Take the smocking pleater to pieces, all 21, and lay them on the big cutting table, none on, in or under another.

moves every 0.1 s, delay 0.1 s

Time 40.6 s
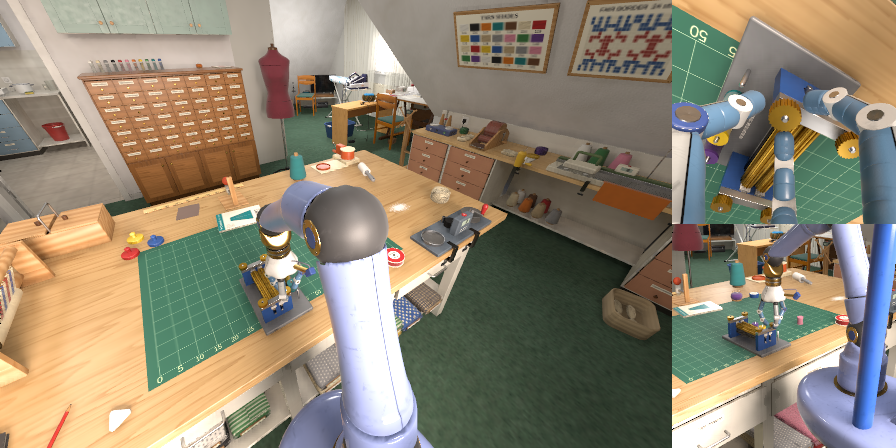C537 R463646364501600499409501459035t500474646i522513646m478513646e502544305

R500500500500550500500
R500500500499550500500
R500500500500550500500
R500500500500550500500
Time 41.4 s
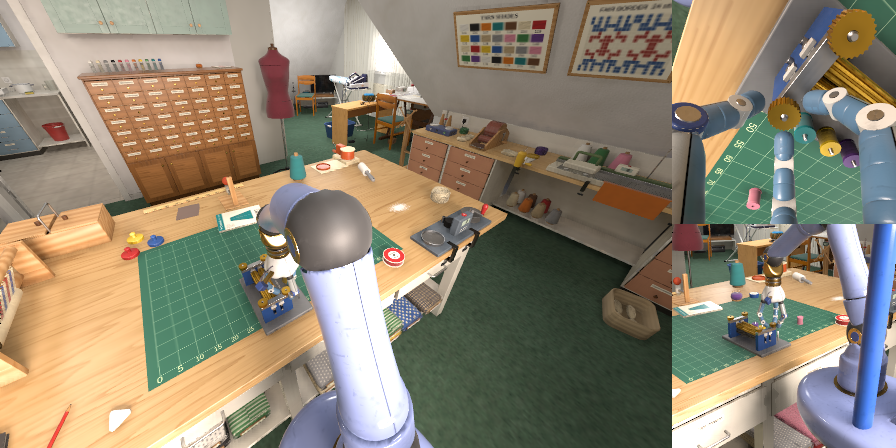C537 R463646366499600499451501587035t500474646i522513646m478513646e497544302

R500500500500551500500
R500500500500550500500
R499499500500550500500
R500499500500550500500
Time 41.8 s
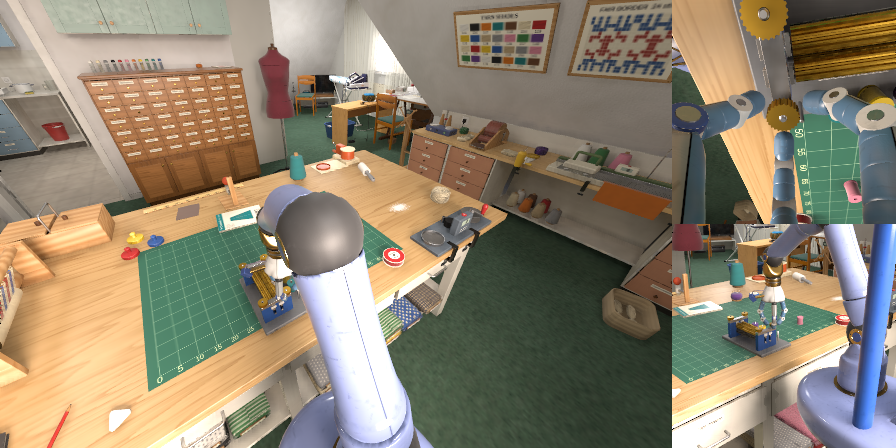C537 R463646366499600499523501597035t500474646i522513646m478513646e495544301

R500500500500550500500e491500494
R500500499500550500500
R500499499501550500500
R501500500501550500500
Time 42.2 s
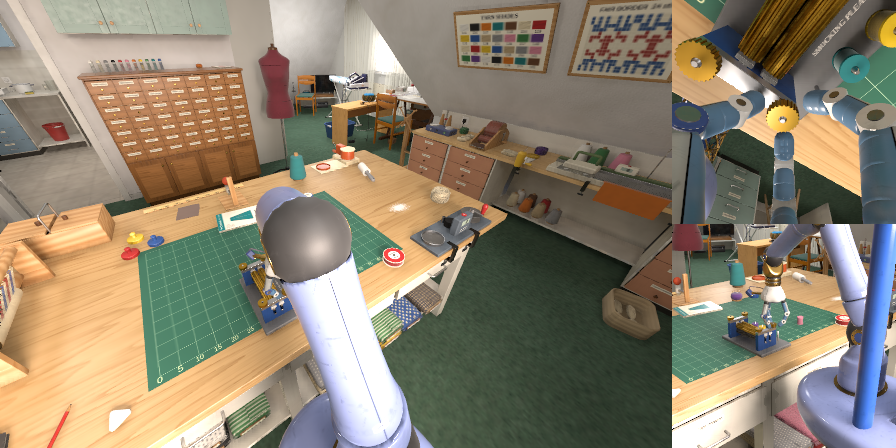C537 R465646366499600500583501555035t500474646i522513646m478513646e492544299

R500500500500550500500
R499500500500549500500
R500500500500544500500
R500500500500538500500
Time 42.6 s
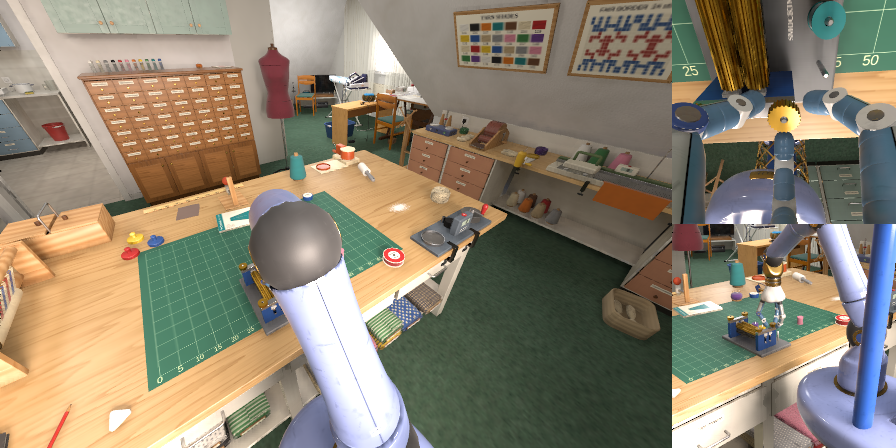C537 R465646365499600502599501486035t500474646i522513646m478513646e489545298

R500500500500529500500
R500499499500521500500
R500499499500512500500
hold
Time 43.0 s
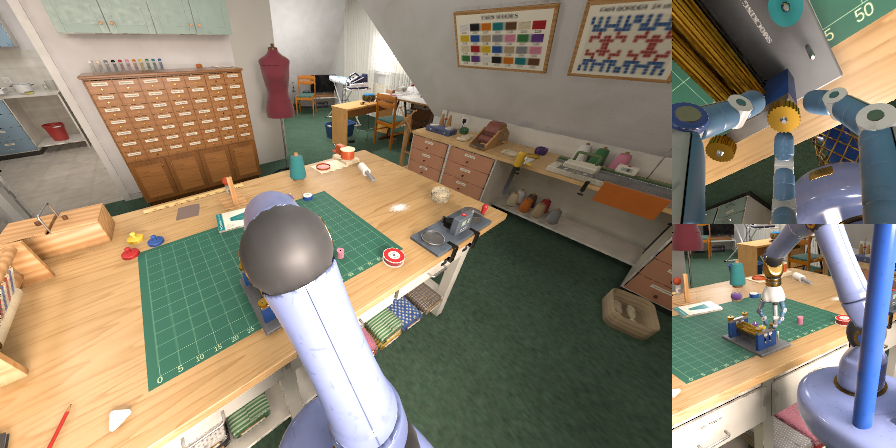C537 R465646365500600502587501451035t500474646i522513646m478513646e487545297

hold
Rt500502500i498499500m502499500
Rt500504500i496498500m504498500
Rt500504500
Rt500504500i496498500m504498500
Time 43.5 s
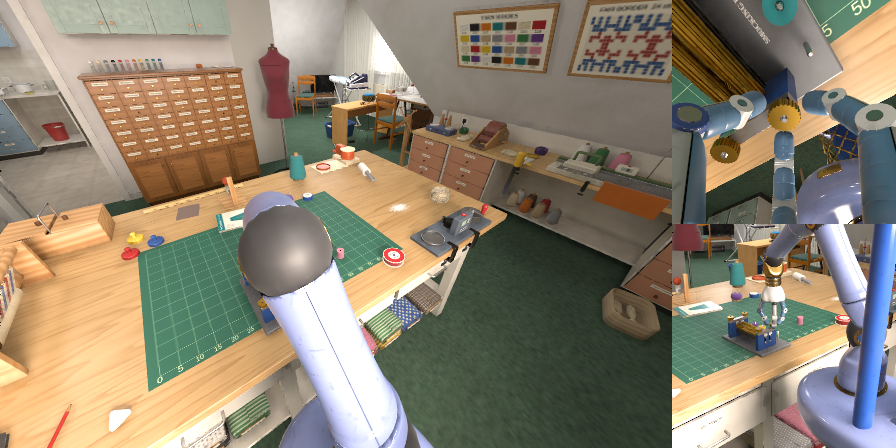C537 R465646365500600502585501447031t500477646i520512646m480512646e487545297

Rt500504500i496498500m504498500
Rt500504500i496498500m504498500
Rt500504500i496498500m504497500
Rt500501499i498498499m502498499
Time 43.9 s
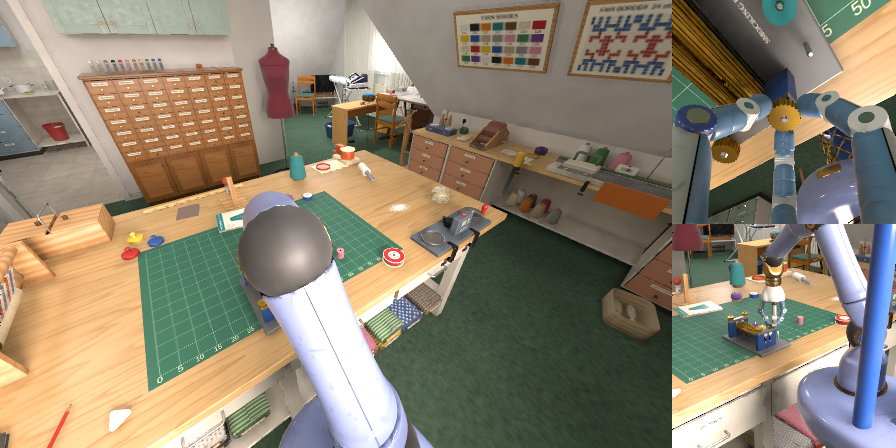C537 R465646365500600502585501447021t500481646i516509646m484510646e487545297

Rt500506497i491495495m508495495
Rt500511495i486491492m514492492
Rt500513494i484491491m516491491
hold
Rt500511495
hold
Rm514490492
R500499500500499500500
R500499500500492500500
R500499500500484500500
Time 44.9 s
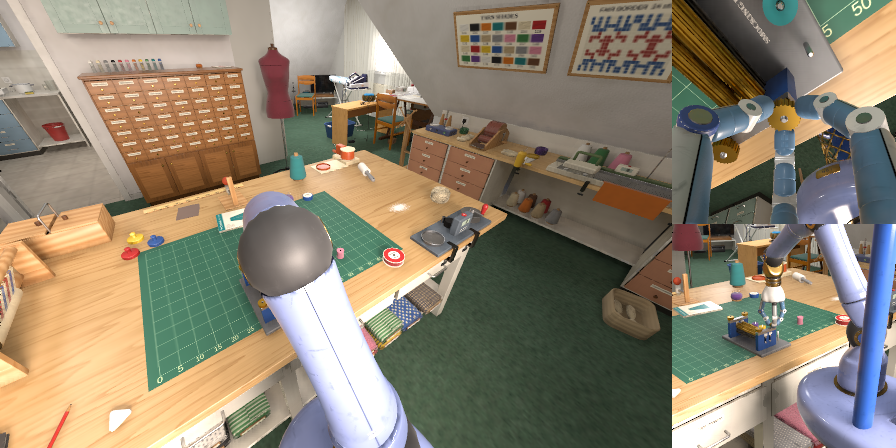C537 R465646365500600502588501452020t500482646i515510646m484509646e487545297

R500499500500475500500
R500499500500466500500
R500499500500458500500i487489492m515492492
R500499500500453500500
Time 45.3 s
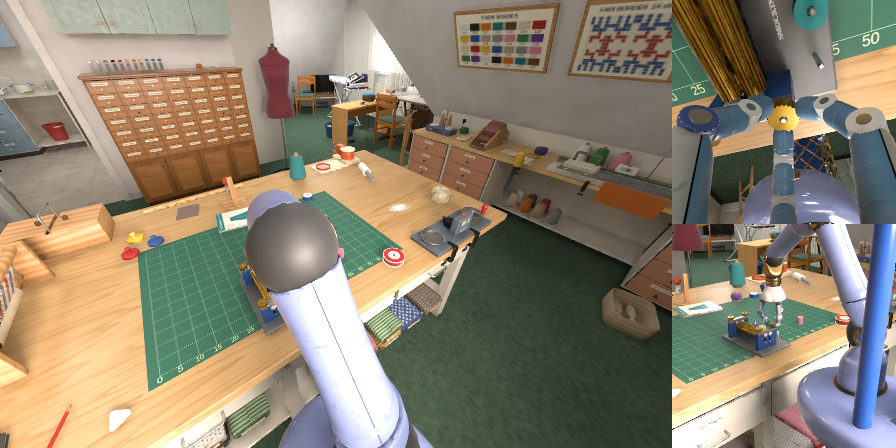C537 R465646365500600502599501489020t500482646i515510646m484509646e489545298

R500499500500450500500
R500499500500450500500
R500500500500450500500
R500500500500449500500
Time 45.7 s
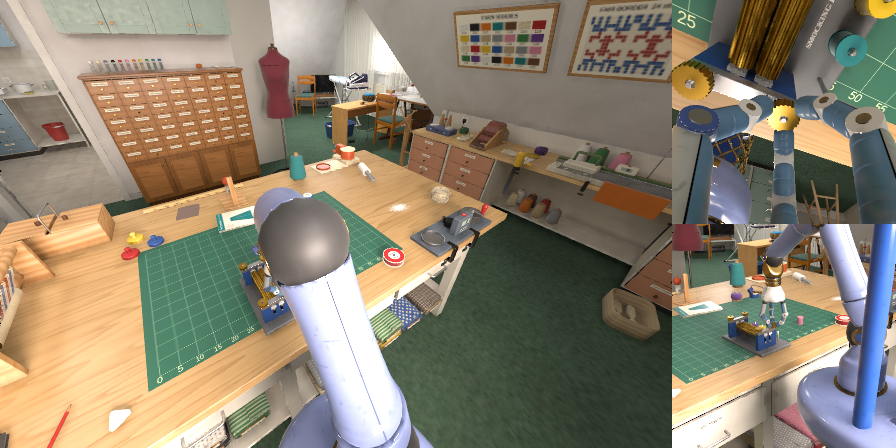C537 R464646366499600501576500565020t500482646i515510646m484509646e493544300

R500499501500450500500
R500499500500451500500
R500500500500450500500
R500500500500449500500
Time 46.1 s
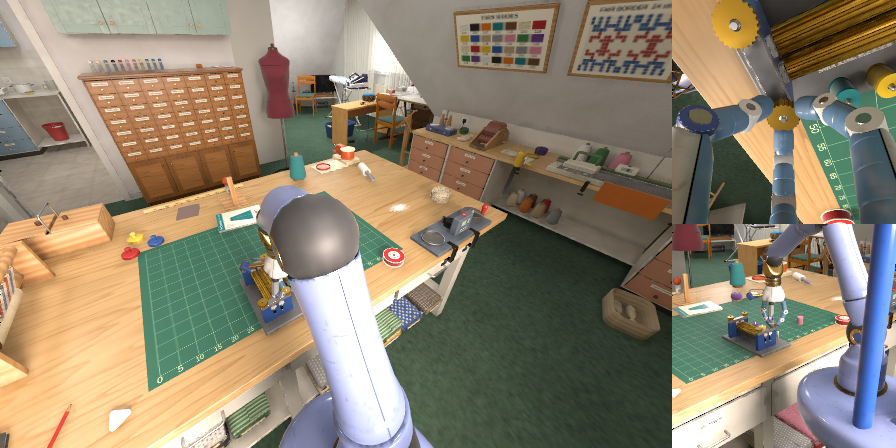C537 R463646366498600500511500599020t500482646i515509646m484509646e495544301

R500500500500450500500
R500500500500450500500
R500500500500451500500
R500500500500450500500
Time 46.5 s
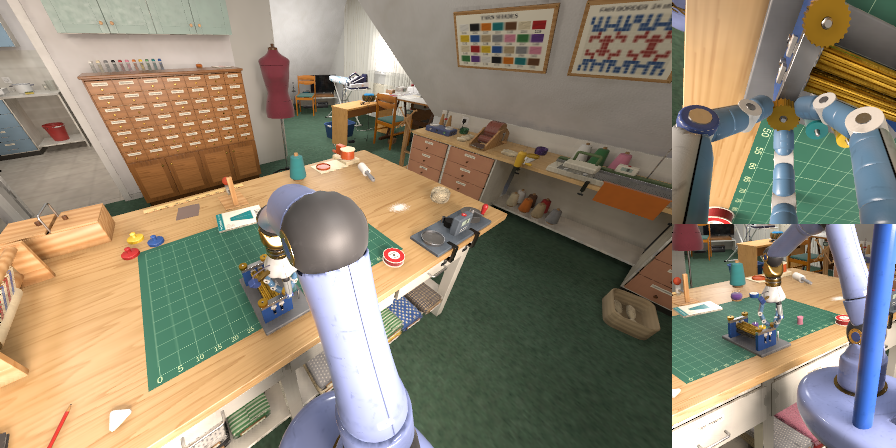C537 R462646365499600499441500581020t500482646i515509646m484509646e498544302

R500500500500450500500
R500500500500449499500t500512494i488489492
R500500500500450499500
R500500501500450500500
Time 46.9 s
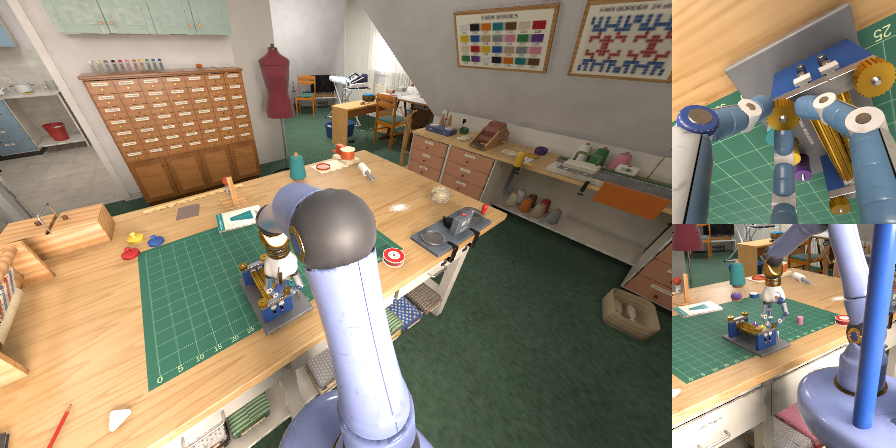C537 R462646364501600499402501519020t500482646i515509646m484509646e500544304

R500500500500450500500
R501500500500450500500
R501500500500450500500
R501500500500450500500
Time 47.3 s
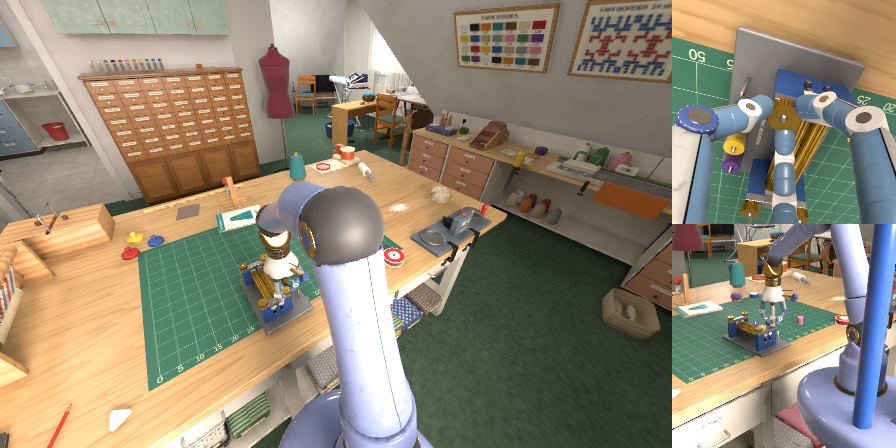C537 R463646364501600499415501447020t500482646i516509646m485509646e503544305

R501500500500450500500
R501500500500450500500
R501500500500449500500
R501500501500451500500
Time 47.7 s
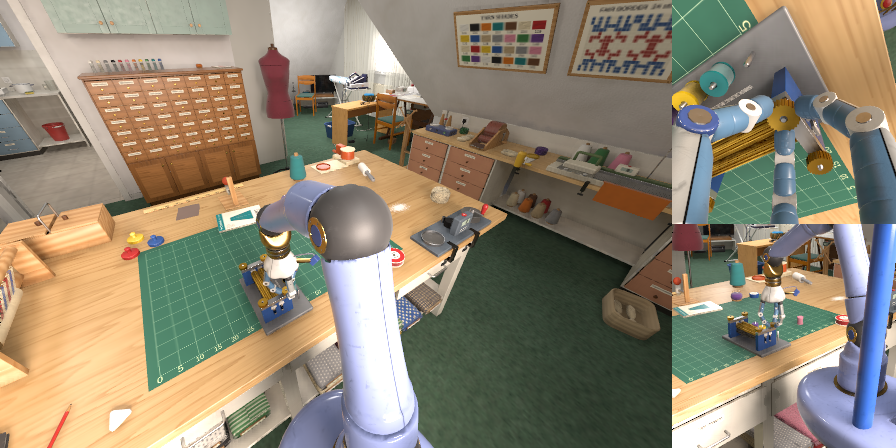C537 R464646363501600500465501406020t500482646i516509646m485510646e505544306

R500500501500456500500
R500500501500462500500
R500500500500470500500
R500500500500478500500
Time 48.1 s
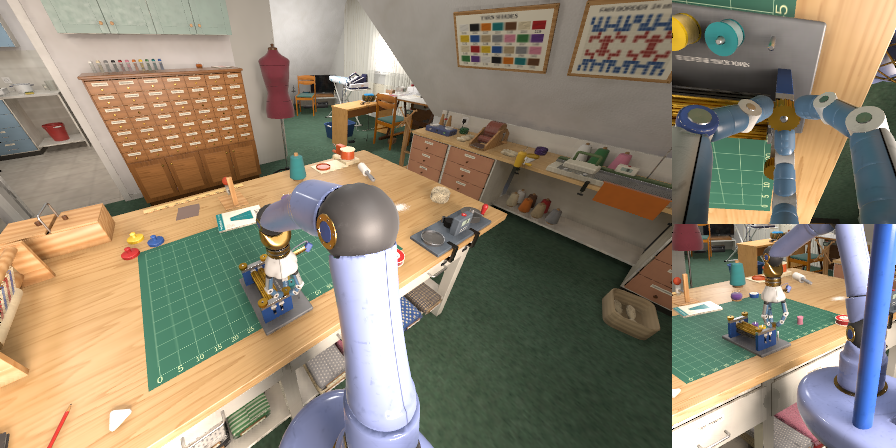C537 R465646364501600501530500405020t500482646i516509646m485510646e507544308

R500500501500489500500
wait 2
Rt500509496i490491495m510493495
R500501501t500503499i497497499m504497499
Rt500499500i501500500m499500500
R500501501500501500500i501500500m499501500
R500501500500508500500t500498500i502501500m499501500
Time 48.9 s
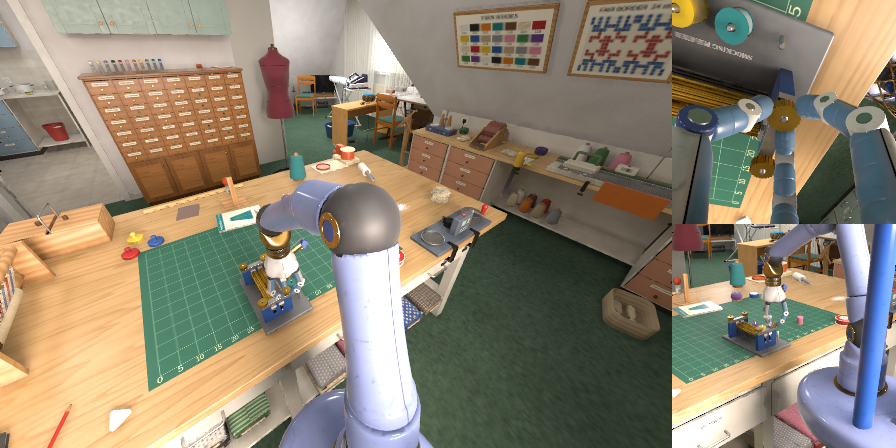C537 R465646364501600501540500408023t500481646i517510646m483511646e507544309

R500500500500516500500t500497500m499501500
R500499500500526500500t500495500i504502499m497501499
R500500500500534500500t500497500i503502500m496501499
R500500500500542500500i502501500m498501500
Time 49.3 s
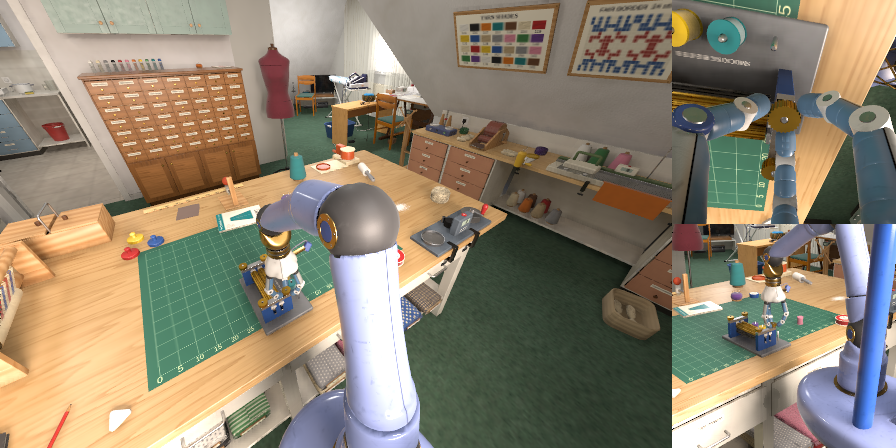C537 R465646364501600501512500401029t500477646i519511646m481512646e506544308

R500500500500547500500t500499500i502501500m498501500
R500500500500550500500t500498500i502501500
R500500500500550500500m498500500
R500500500500550500500
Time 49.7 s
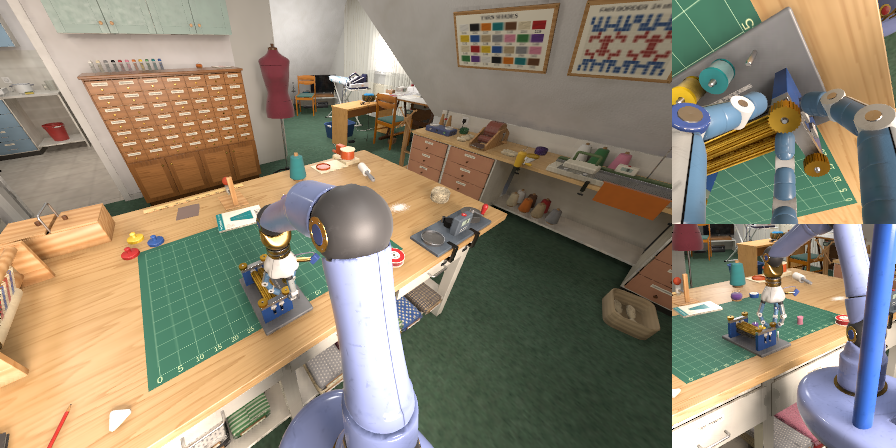C537 R464647363501600500445500416033t500475646i521513646m479513646e504544306

R500500500500550500500t500499501m499500501
R500500500500551500500
R500500500500550500500
R500500500500549500500
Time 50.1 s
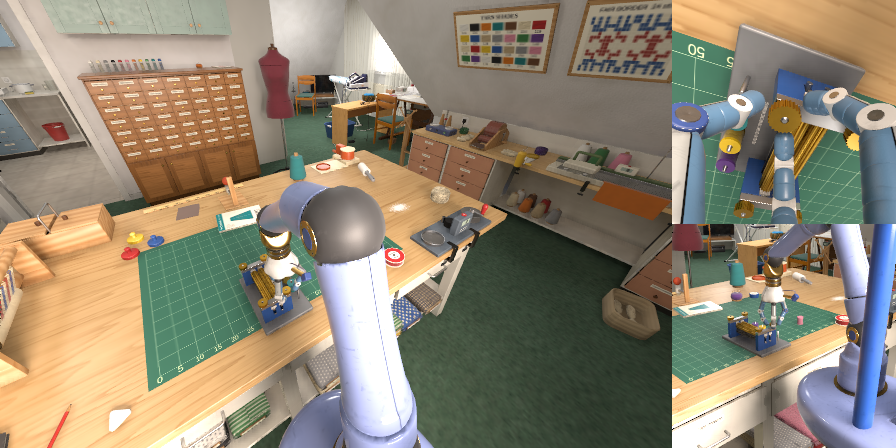C537 R463647364501600499403500476036t500474647i522513646m478513647e501544305

R500500500500550500500
R500500500500550500500
R500500499499550500500
R500500500499550500500
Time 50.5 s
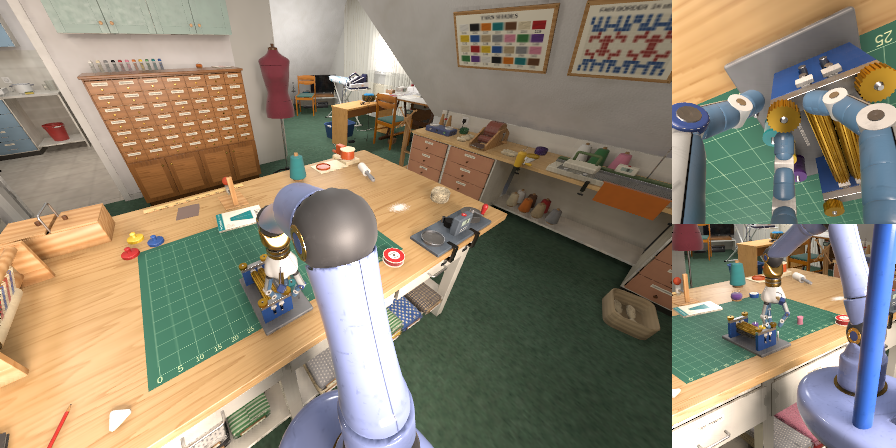C537 R462647365500600499412500548036t500474647i522513646m478513647e499544303

R500500500500550500500
R500499500500550500500
R500499500500550500500
R500500500500550500500
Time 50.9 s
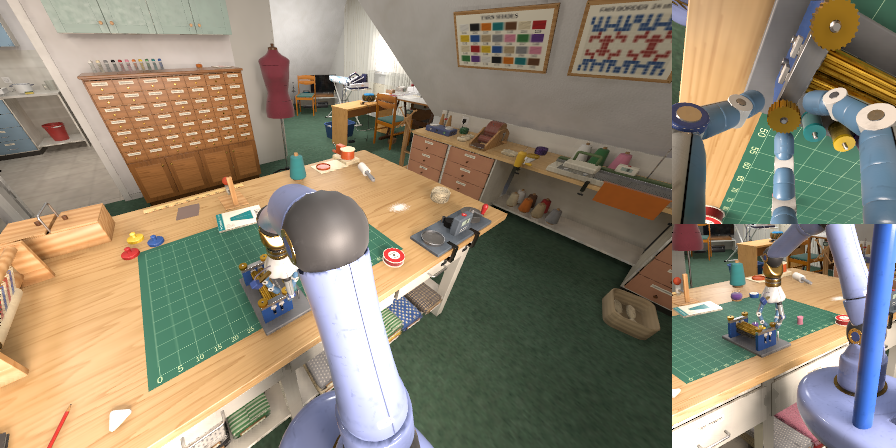C537 R463646366499600499469501595036t500474647i522513646m478513647e497544302

R500500500500549500500
R500500500500550500500
R500500500500550500500
R500499500500550500500
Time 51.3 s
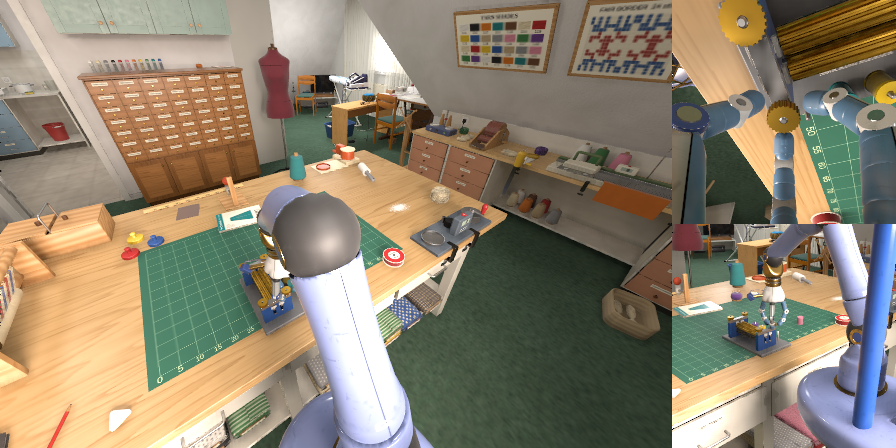C537 R464647366498600500541501591036t500474647i522513646m478513647e494544301

R500499500500550500500
R500500500500550500500
R500500500500551499500
R500500500500550499500
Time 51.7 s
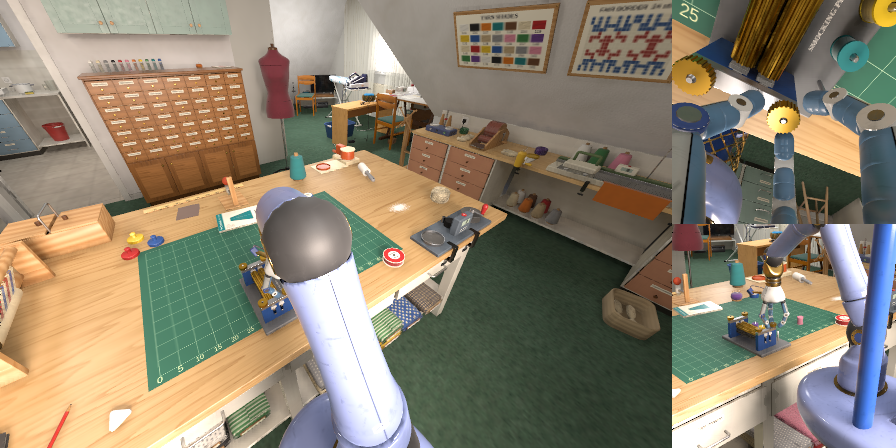C537 R465647366499600501592501539036t500474647i522513646m478513647e491544299

R500500500501549500500
R500500500501544500500e491502494
R500499500500538500500
R500499500500530500500
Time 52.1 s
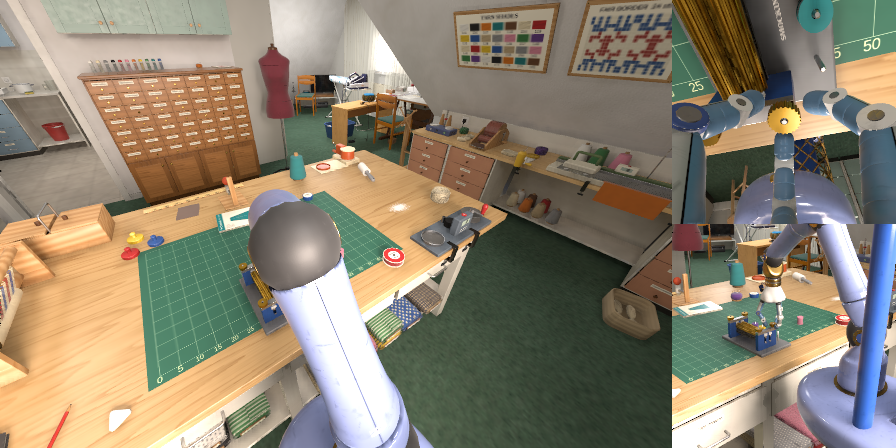C537 R465646365500600502596501472036t500474647i522513646m478513647e488545297

R501500500500521500500
R500500500500511500500
R500500500
hold
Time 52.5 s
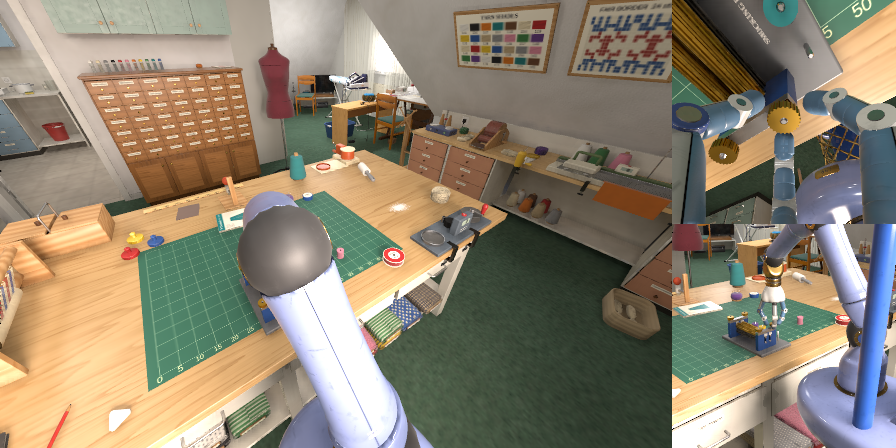C537 R465646365500600502585501447036t500474647i522513646m478513647e487545297

hold
Rt500504500i499499501m503498500
Rt500506500i497498501m505497500
hold
Rt500506500i495497500m505497500
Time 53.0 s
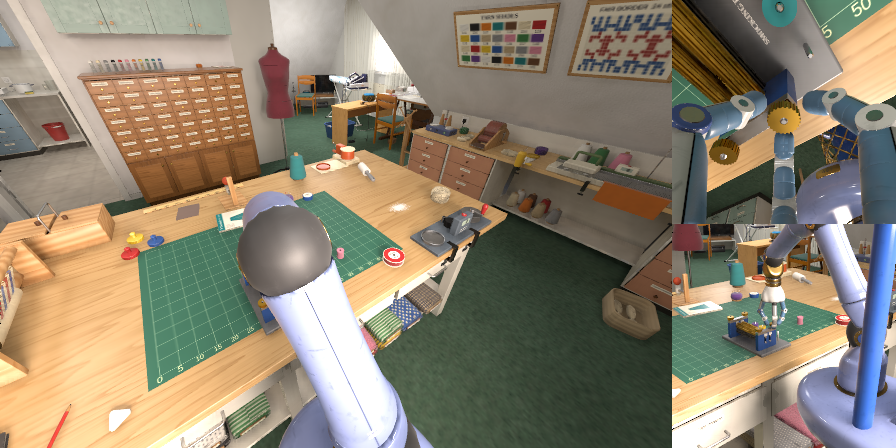C537 R465646365500600502585501448030t500478647i521512647m481511647e487545297

Rt500506500i495497500m505497500
Rt500503500i495497500m501500500
Rt500500499i495497499m500500499
Rt500505498i496498498m506496497
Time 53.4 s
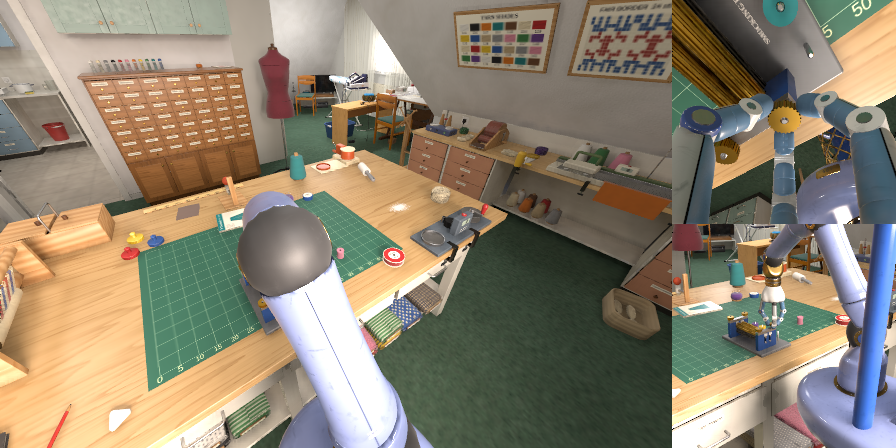C537 R465646365500600502585501448023t500481647i516509647m482511647e487545297

Rt500510496i491495495m513492494
Rt500513495i489493494m515491493
hold
R500499500500499500500i488493494
R501499500500493500500
R501499500500485500500
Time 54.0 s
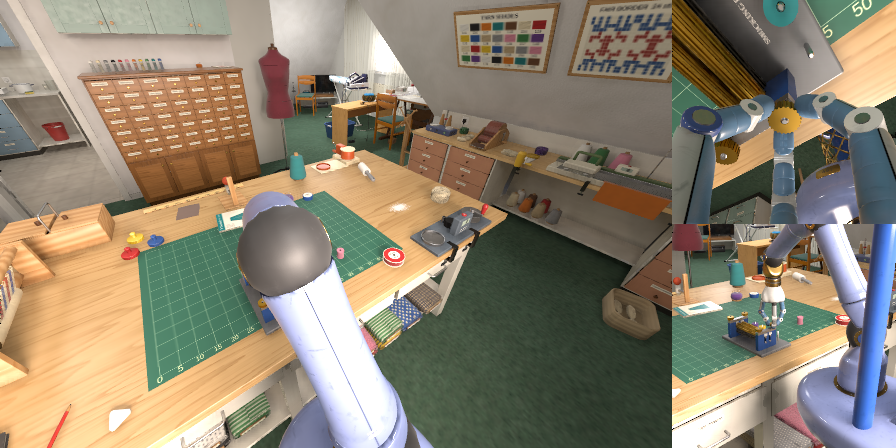C537 R465646365500600502586501449020t500483647i516509647m483509647e487545297

R500499500500474500500
R500499500500465500500t500512495i487492493m516493493
R500499500500458500500t500513494i486490492m517492492
R501499500500453500500t500515493i484489490m519491490
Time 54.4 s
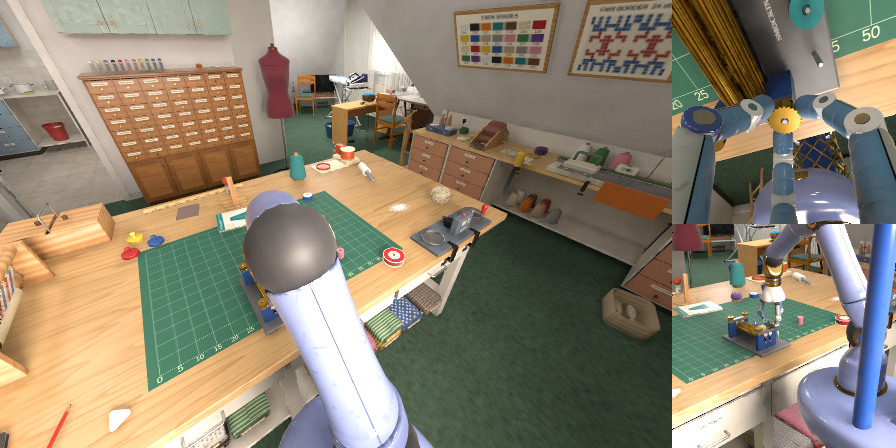C537 R465646365500600502599501489020t500483647i515510647m483509647e490545298

R501499501500451500500
R501499501500450500500
R501499501500450500500
R500499501500450500500
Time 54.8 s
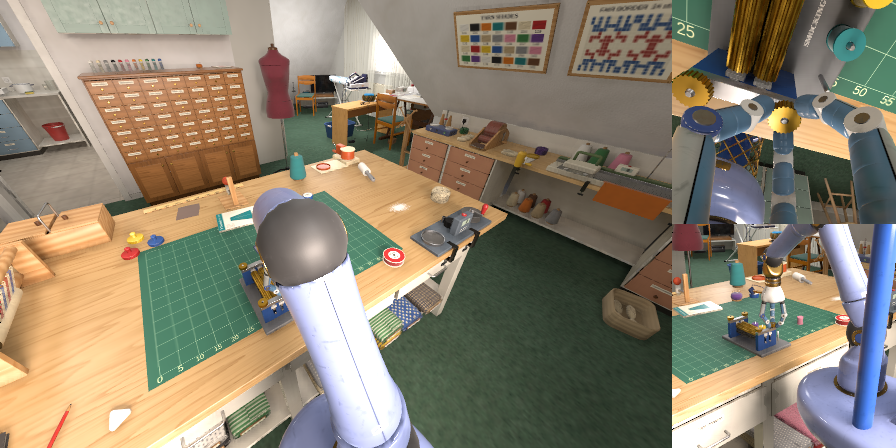C537 R464646366499600501581501558020t500483647i516509647m483509647e492544300

R500498501500450500500
R500498501500450500500
R501498501500449500500
R501498501500450501500
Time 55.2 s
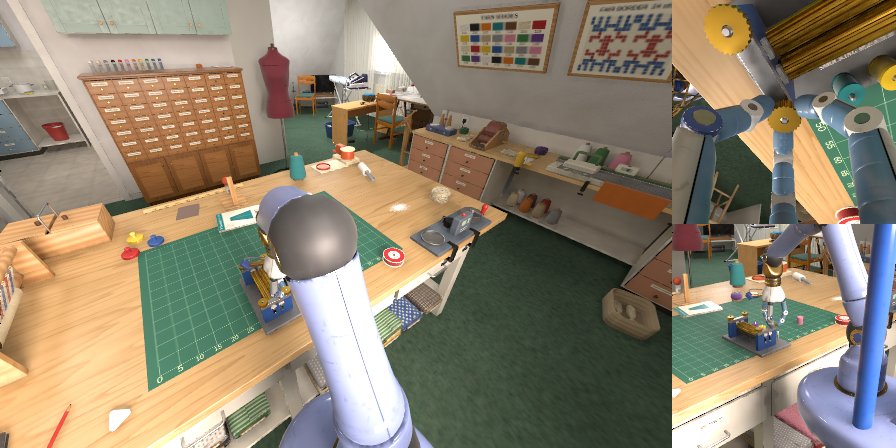C537 R463646366499600500520501598020t500483647i516509647m483509647e495544301

R500498502500450501500
R500498501500450500500
R500498501500450500500
R500498501500450500500
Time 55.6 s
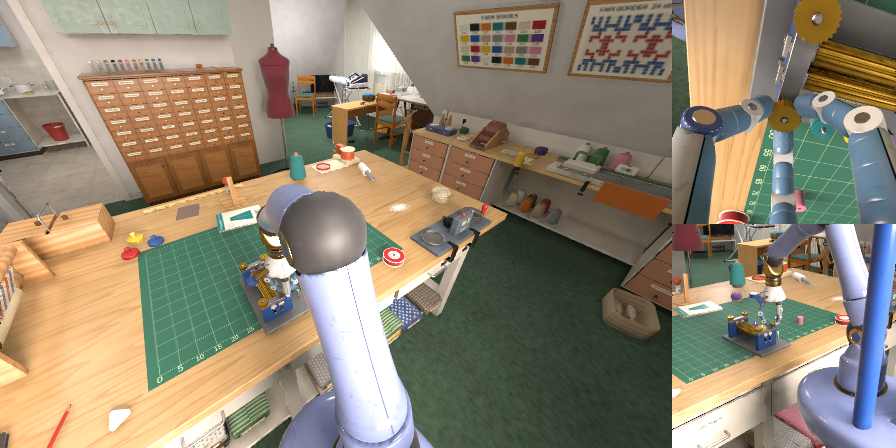C537 R463646366499600499457501590020t500483647i516509647m484509647e497544302

R500497501500450500500
R500497501500450500500
R500497501500450501500
R500497500500450501500m517492491
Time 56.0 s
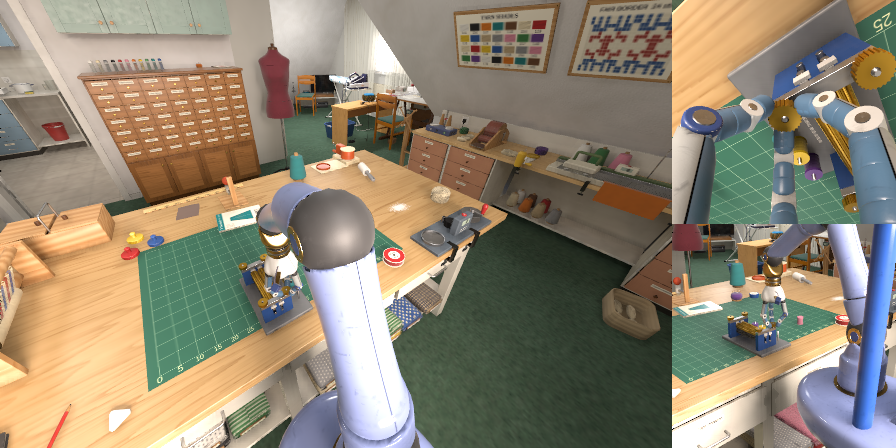C537 R463646364501600498404501528020t500483647i516509647m484509647e500544304

R499497500500449500500
R499497500500449500500
R500497500500449500500
R500497500500450500500
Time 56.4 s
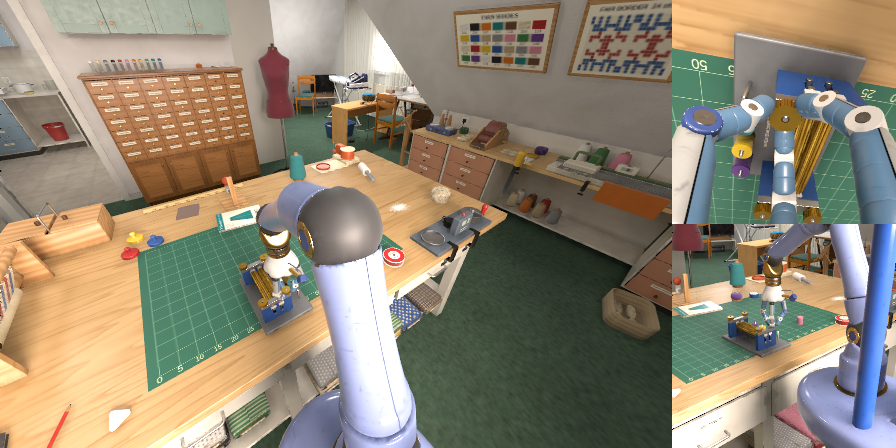C537 R463646364501600499410501455020t500483647i517509647m484509647e502544305

R500497499500450500500
R500497499500450501500
R500497499500449501500
R500497500500450500500
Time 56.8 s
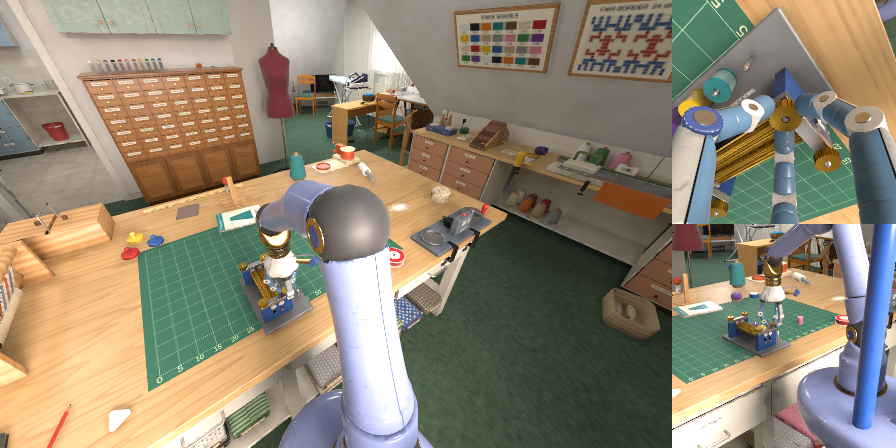C537 R464646363501600500464500407020t500483647i516509647m484509647e505544306

R500497500500455500500
R500497500500462500500
R501497499500470500500
R501497499500479500500
